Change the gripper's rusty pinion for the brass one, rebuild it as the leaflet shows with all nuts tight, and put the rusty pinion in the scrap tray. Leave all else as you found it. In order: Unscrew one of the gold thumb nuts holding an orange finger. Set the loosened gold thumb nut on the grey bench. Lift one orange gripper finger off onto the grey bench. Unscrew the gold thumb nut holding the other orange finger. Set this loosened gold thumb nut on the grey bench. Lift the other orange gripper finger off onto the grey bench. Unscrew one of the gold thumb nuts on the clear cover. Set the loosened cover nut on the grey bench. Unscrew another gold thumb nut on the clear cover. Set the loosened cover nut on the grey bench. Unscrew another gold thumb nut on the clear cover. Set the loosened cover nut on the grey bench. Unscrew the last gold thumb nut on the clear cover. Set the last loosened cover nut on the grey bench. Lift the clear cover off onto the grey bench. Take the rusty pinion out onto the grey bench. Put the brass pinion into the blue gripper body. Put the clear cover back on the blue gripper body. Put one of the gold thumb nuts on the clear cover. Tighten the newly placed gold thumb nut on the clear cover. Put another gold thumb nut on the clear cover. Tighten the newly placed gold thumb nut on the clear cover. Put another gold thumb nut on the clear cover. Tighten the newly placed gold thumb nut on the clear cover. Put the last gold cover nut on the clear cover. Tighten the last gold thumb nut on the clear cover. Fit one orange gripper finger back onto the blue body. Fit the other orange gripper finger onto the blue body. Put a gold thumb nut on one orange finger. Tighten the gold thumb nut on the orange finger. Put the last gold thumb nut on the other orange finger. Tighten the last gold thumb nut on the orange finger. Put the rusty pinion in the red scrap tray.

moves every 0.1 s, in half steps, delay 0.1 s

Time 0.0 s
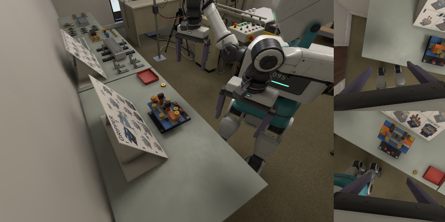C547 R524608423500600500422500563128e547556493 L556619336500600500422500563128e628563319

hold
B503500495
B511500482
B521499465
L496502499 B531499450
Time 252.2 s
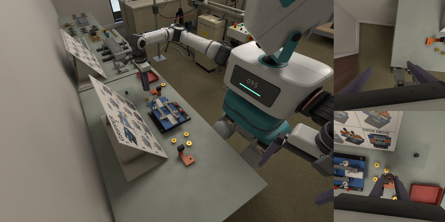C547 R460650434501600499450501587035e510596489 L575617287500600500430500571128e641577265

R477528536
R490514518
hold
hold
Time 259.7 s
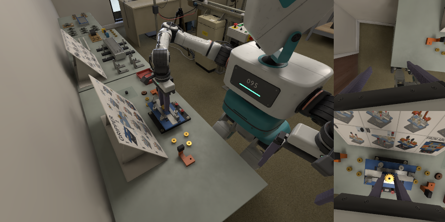C547 R490645387500600500451500587035e498583462 L575617287500600500430500571128e641577265

hold
R500500500
hold
R498506500496500506500
R498512500494500510500
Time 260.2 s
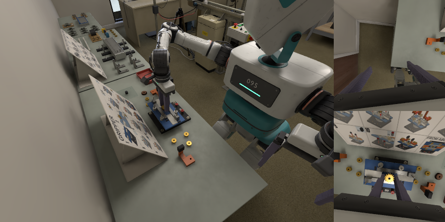C547 R490645387498600499451500587035e498583462 L575617287500600500430500571128e641577265

R498512500
R500508500498498502500
R500504500500490502500
R500504500500488500500
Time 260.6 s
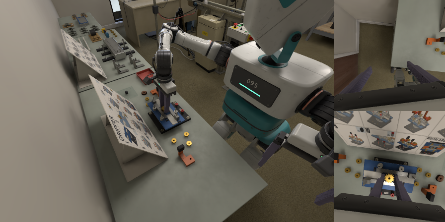C547 R490647387494600497448500585035e499584464 L575617287500600500430500571128e641577265

R502506502500506498500
R502506502500522498500
R502506502502506498500
R500502500504482496500
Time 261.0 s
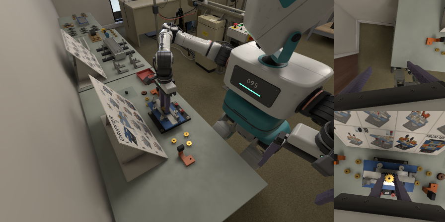C547 R490648387496600497452500588035e498585464 L575617287500600500430500571128e641577265

R500500500504488494500
R500500500504506492500
hold
hold
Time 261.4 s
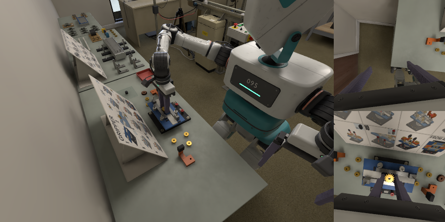C547 R490648387500600500450500586035e498585462 L575617287500600500430500571128e641577265

R500500500
R498500500500502500500
hold
R500500500
R500504500
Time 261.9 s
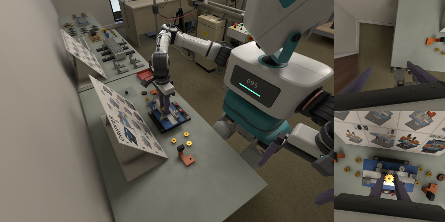C547 R490648387500600500451500587035e498585462 L575617287500600500430500571128e641577265

R500510500
R500512500
R500510500e500498498
R500506500e502494500
